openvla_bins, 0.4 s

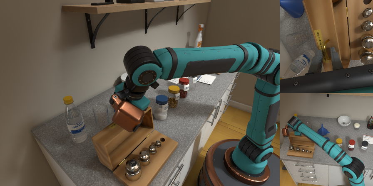R -51 83 556, -25 68 69, 74 60 -32, 22. Camera 530, -1 -85 -53

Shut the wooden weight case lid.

129 128 128 128 128 128 0
